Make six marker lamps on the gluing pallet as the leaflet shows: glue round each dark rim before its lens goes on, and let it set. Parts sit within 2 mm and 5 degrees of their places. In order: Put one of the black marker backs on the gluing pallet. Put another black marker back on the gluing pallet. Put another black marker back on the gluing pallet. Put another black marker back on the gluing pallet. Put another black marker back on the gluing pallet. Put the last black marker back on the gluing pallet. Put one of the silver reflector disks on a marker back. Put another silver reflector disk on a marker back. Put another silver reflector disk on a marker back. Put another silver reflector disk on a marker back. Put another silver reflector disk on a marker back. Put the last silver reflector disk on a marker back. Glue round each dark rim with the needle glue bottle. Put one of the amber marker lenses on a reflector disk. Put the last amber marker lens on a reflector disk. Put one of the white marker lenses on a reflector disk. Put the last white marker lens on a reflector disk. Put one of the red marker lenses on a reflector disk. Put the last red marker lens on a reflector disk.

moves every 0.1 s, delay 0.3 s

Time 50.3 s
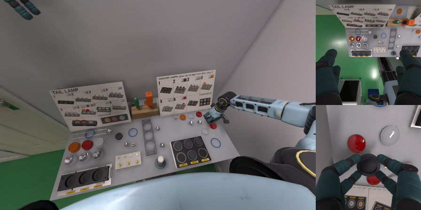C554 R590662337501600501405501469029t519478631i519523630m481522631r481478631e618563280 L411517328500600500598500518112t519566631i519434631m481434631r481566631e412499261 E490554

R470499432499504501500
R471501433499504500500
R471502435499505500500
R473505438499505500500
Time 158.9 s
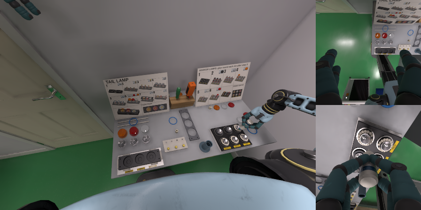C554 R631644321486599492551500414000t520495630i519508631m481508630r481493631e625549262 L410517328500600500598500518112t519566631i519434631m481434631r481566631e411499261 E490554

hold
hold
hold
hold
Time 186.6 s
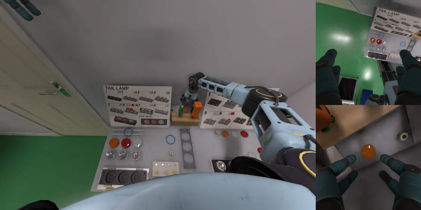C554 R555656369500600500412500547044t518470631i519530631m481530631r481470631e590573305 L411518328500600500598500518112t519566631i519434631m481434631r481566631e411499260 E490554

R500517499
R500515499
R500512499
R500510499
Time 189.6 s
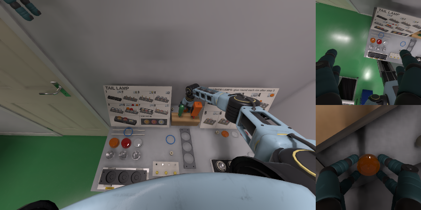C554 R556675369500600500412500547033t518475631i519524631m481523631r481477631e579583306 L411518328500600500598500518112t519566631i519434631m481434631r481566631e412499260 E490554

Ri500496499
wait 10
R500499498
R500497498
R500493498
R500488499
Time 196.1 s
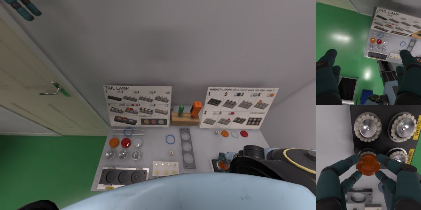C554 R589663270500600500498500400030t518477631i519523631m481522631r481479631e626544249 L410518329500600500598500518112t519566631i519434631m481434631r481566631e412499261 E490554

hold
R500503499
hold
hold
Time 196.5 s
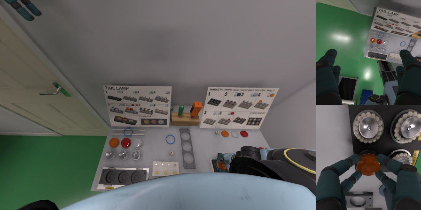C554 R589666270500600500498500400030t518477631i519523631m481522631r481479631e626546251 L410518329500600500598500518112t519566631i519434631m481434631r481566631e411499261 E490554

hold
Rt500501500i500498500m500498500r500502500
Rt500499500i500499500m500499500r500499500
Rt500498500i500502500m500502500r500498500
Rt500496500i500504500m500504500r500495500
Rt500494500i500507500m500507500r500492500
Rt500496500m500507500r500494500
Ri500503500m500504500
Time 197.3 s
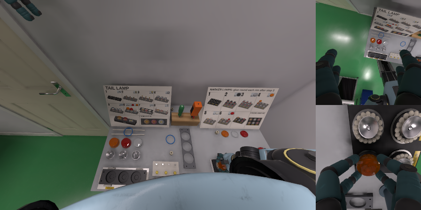C554 R589667270500600500498500400032t518476631i519523631m481523631r481478631e626547252 L410518329500600500598500518112t519566631i519434631m481434631r481566631e412499261 E490554

hold
R499492499
R499479500500499500500
R501465508500494500500
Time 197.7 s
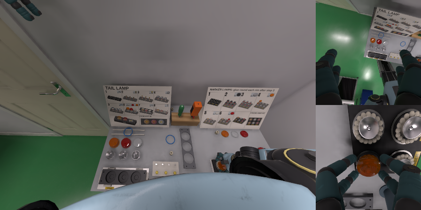C554 R589667270500600500498500400042t518471631i519529631m481529631r481471631e626547252 L410518329500600500598500518112t519566631i519434631m481434631r481566631e411499261 E490554

R504455521500487500500
R506454538501479500500e495474483
R504460553500473500500e498487497
R497470563500469501500e501505512
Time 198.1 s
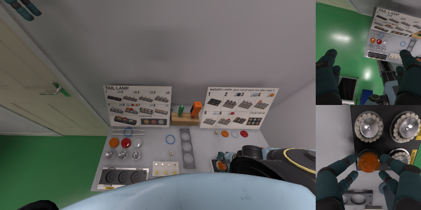C554 R590662271500600500499500400042t518471631i519529631m481529631r481471631e626543249 L410518329500600500598500518112t519566631i519434631m481434631r481566631e411499261 E490554

R488480569500467501500
R477488569500466501500
R467494565501466501500
R463499555501468500500
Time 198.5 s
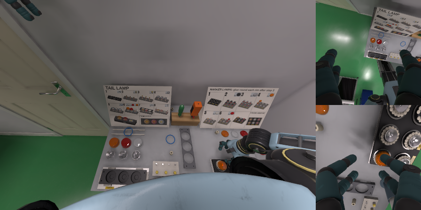C554 R591650284501600500523500403042t518471631i519529631m481529631r481471631e625538247 L410518329500600500598500518112t519566631i519434631m481434631r481566631e412499262 E490554

R465503541501472500500
R473504527501479500500
R483503514
R491501506501494500500
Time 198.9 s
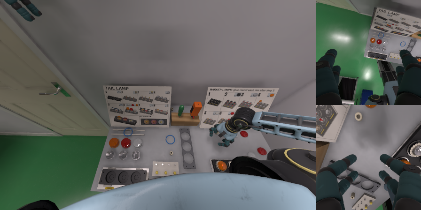C554 R583647304500600499556499417042t518471631i519529631m481529631r481471631e625548258 L410518329500600500598500518112t519566631i519434631m481434631r481566631e411499261 E490554

R497500501
R499500499
hold
hold
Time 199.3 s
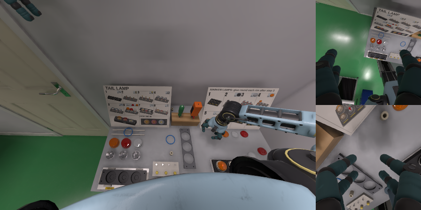C554 R577649311500600500570500428042t518471631i519529631m481529631r481471631e624554266 L411518328500600500598500518112t519566631i519434631m481434631r481566631e411499260 E490554

B497497496
B490488486
B480475472
B470464459
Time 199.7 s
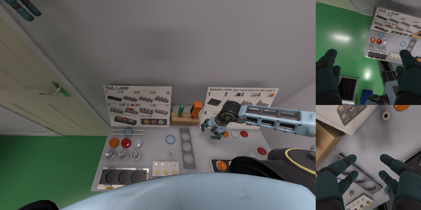C554 R576649312500600500570500429042t518471631i519529631m481529631r481471631e624554266 L410518328500600500598500518112t519566631i519434631m481434631r481566631e411499261 E490554

B464458451
B463457450
B467461455
B475470465
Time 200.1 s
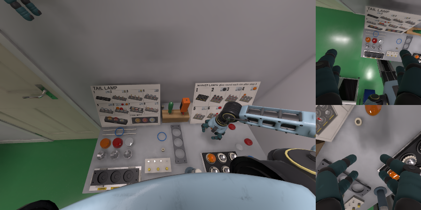C554 R578648310501600500570499429042t518471631i519529631m481529631r481471631e624554268 L412518328501600499598499518112t519566631i519434631m481434631r481566631e411498258 E490554

B486483480
hold
hold
hold
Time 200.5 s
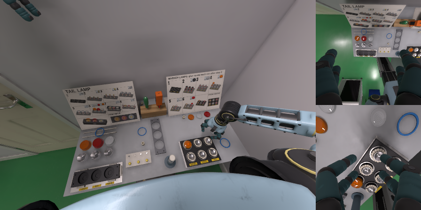C554 R574649312499600500570501429042t518471631i519529631m481529631r481471631e619555269 L409517329499600500598501518112t519566631i519434631m481434631r481566631e406499262 E489554

hold
hold
hold
hold
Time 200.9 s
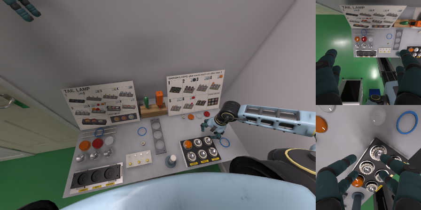C554 R577648312500600500570499429042t518471631i519529631m481529631r481471631e626555266 L410519329501600499598499518112t519566631i519434631m481434631r481566631e413499260 E490554

hold
hold
hold
hold
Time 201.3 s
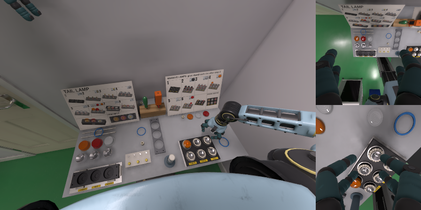C554 R576649312500600500570500429042t518471631i519529631m481529631r481471631e623554267 L410517328500600500598500518112t519566631i519434631m481434631r481566631e410499261 E490554

hold
R499507504500495500500t500496500i500504500m500504500r500496500
R495515513500489500500
R489519529500481500500
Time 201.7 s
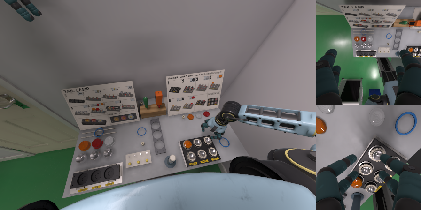C554 R577649311500600500570500429042t518471631i519529631m481529631r481471631e624554266 L411518328500600500598500518112t519566631i519434631m481434631r481566631e412499260 E490554

R485519543500475500500
R482516553501472500500
R480513558501470500500
R479511560501469500500
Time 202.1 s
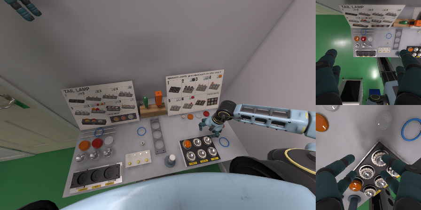C554 R575653317500600499578500438049t518467631i519533631m481532631r481468631e623558270 L410518329500600500598500518112t519566631i519434631m481434631r481566631e411499261 E490554

R479511560501469500500
R480515558501469500500
R481519554502471500500
R485523541502476500500
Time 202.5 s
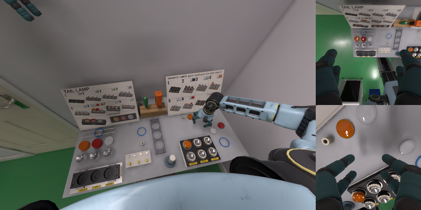C554 R569658334500600499594500465050t518467631i519533631m481533631r481467631e616567281 L411518328500600500598500518112t519566631i519434631m481434631r481566631e411499260 E490554

R490523528502482500500
R495517514502489500500
R498510506501494500500
hold
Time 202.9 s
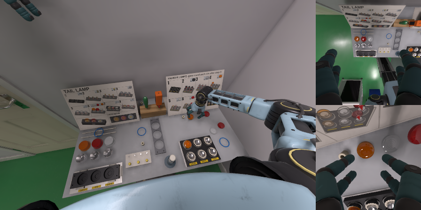C554 R564664350500600499600500494050t518467631i519533631m481533631r481467631e605575292 L411518328500600500598500518112t519566631i519434631m481434631r481566631e411499260 E490554

R500501500501499500500
hold
R500499499
hold
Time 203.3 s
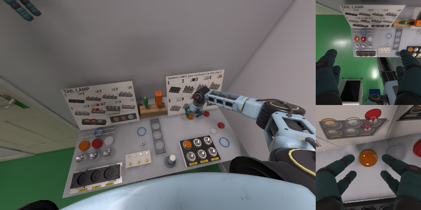C554 R563667352500600499600500501050t518467631i519533631m481533631r481467631e601578295 L411518328500600500598500518112t519566631i519434631m481434631r481566631e411499260 E490554

R500500499t500505500i500495500m500495500r500505500
R500506499
R500514499t500505500i500495500m500495500r500505500
R499519498t500505500i500494500m500495500r500505500
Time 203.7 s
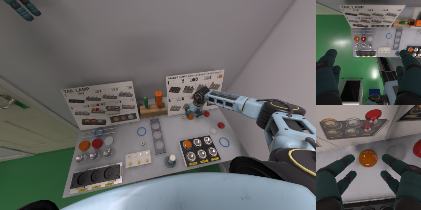C554 R563667352500600500600500501050t518467631i519533631m481533631r481467631e601578295 L411518328500600500598500518112t519566631i519434631m481434631r481566631e411499260 E490554

R500520499t500506500i500494500m500495500r500505500
R499517498t500506500i500494500m500495500r500505500
R500513499t500506500i500494500m500495500r500505500
Rt500506500i500494500m500495500r500505500
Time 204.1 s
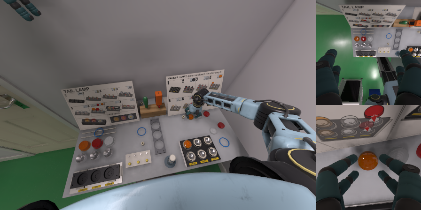C554 R563672353500600500600500501038t518473631i519527631m481527631r481473631e600579295 L411518328500600500598500518112t519566631i519434631m481434631r481566631e411499260 E490554

Rt500503500i500497500m500495500r500505500
Rt500502499i500496499m500497499r500503499
Rt500503499i500494498m500495499r500504499
hold
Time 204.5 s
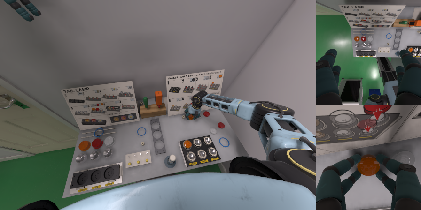C554 R563675353500600500600500501027t518479632i519522632m481523631r481477631e598581296 L411518328500600500598500518112t519566631i519434631m481434631r481566631e411499260 E490554

hold
Ri500495499
hold
hold
R500499498
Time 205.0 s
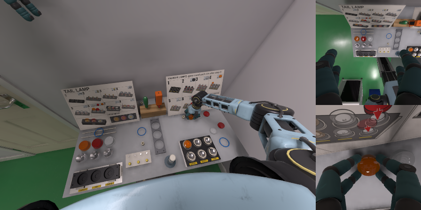C554 R563675353500600500600500501026t519480631i519522631m481522631r481478631e598581296 L411518328500600500598500518112t519566631i519434631m481434631r481566631e412499261 E490554

R500489496
R499476491500499500500
R496464477500498500500e523479491
R493459461500497500500
R490463444500496500500
R488471434499496500500
R487479428499495500500
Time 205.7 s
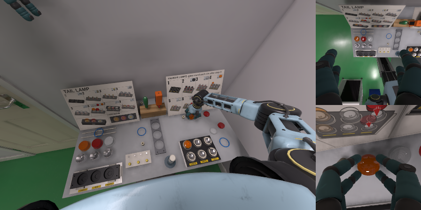C554 R563670350500600501600500502026t519480631i519521631m481522631r481478631e601578294 L411518328500600500598500518112t519566631i519434631m481434631r481566631e411499260 E490554

R486486426499495500500
R486490424499495500500
R485493424499496500500
R485496422498496500500
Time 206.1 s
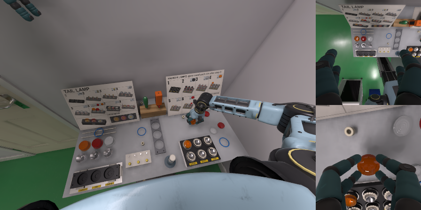C554 R560660333500600501600500506026t519480631i519521631m481522631r481478631e611571287 L411518328500600500598500518112t519566631i519434631m481434631r481566631e411499260 E490554

R485498423499495500500
R486501424499495500500
R486504428499495501500
R488508440499496501500
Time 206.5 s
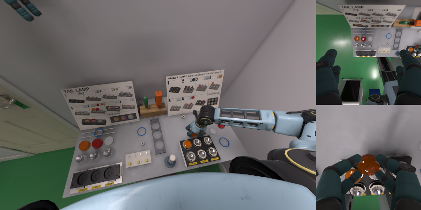C554 R555658311500600501599499511026t519480631i519521631m481522631r481478631e616569280 L411518328500600500598500518112t519566631i519434631m481434631r481566631e411499260 E490554

R491511455499496501500
R494509473
R497506486
R499502494
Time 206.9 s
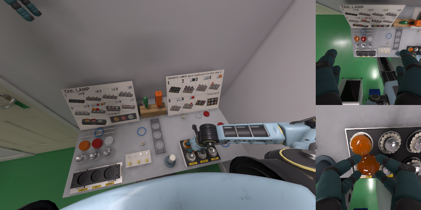C554 R551659289500600501599500516025t519480631i519521631m481522631r481478631e618570276 L411518328500600500598500518112t519566631i519434631m481434631r481566631e411499261 E490554

hold
hold
hold
R499505499
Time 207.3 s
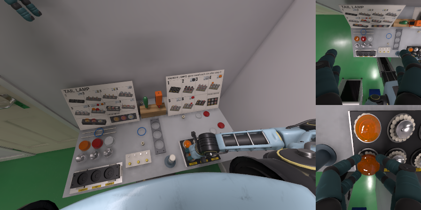C554 R550662283500600500598500519025t519480631i519521631m481522631r481478631e618572275 L411518328500600500598500518112t519566631i519434631m481434631r481566631e411499261 E490554

R499510499
R499512499
R500512499
R500510499e496504505
R500508499
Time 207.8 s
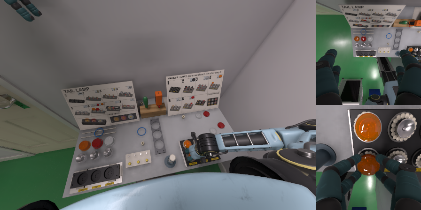C554 R550663282500600500598500519025t519480631i519521631m481522631r481478631e617573275 L410518328500600500598500518112t519566631i519434631m481434631r481566631e411499261 E490554

R500505500
hold
hold
hold
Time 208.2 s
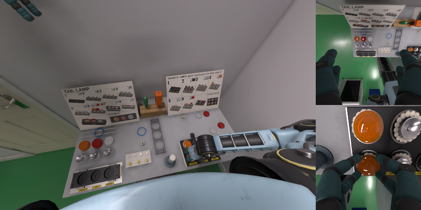C554 R550666282500600500598500519025t519480631i519521631m481522631r481478631e616574276 L410518328500600500598500518112t519566631i519434631m481434631r481566631e411499261 E490554

Rt500502499i500497499m500497499r500503499
Rt500501500i500499500m500499500r500501500
Rt500499500i500501500m500501500r500499500
Rt500496500i500503500m500503500r500497500
Rt500494500i500505500m500505500r500495500
Rt500486500i500513500m500512500r500487500
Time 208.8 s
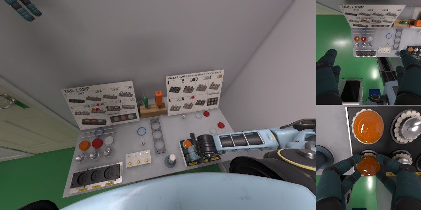C554 R550666283500600500598500519026t519480631i519522631m481523631r481478631e616574277 L410518329500600500598500518112t519566631i519434631m481434631r481566631e412499261 E490554

Rt500489500i500511500
Rt500493500i500507500m500506500r500494500
Rt500499500
hold
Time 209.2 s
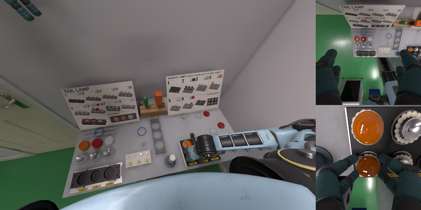C554 R550667282500600500598500519043t519470631i519529631m481530631r481470631e616574276 L411518328500600500598500518112t519566631i519434631m481434631r481566631e412499261 E490554

R500498499r500501500
R501488500500502500500
R504477503500506500500
R515470513500515500500
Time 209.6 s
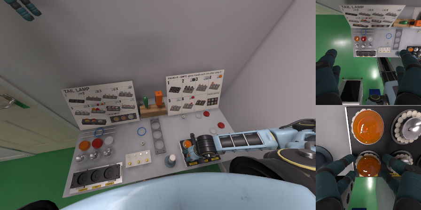C554 R550667282500600500598500519051t519467631i519533631m481534631r481466631e616574277 L410518328500600500598500518112t519566631i519434631m481434631r481566631e412499261 E490554

R529469524500525500500
R541475534500532499500
R548482541500535500500
R552489544500535500500
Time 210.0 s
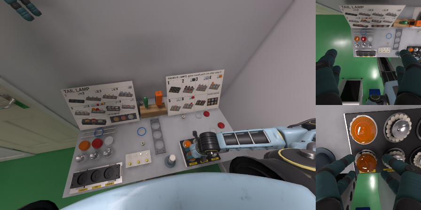C554 R552661284500600500599500510050t519467631i519533631m481534631r481466631e618571275 L411518328500600500598500518112t519566631i519434631m481434631r481566631e412499261 E490554

R553494546500535500500
R554498546501534500500
R554501546501534499500
R553505546501534499500
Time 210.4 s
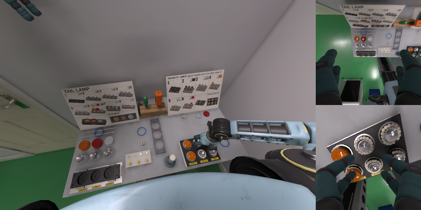C554 R566655297500600499597500475050t519467631i519533631m481534631r481466631e623559269 L410518328500600500598500518112t519566631i519434631m481434631r481566631e411499261 E490554

R553509545501535499500
R550517543501534499500
R546523539501533500500
R534528529501527500500
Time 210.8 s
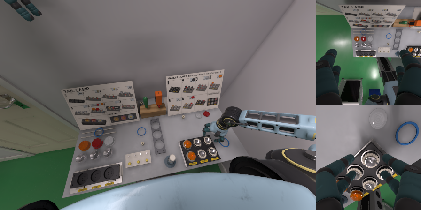C554 R583656311500600500581500442050t519467631i519533631m481534631r481466631e624555266 L410518328500600500598500518112t519566631i519434631m481434631r481566631e411499261 E490554

R523528518501521499500
R511521508
R504512502501506499500
hold
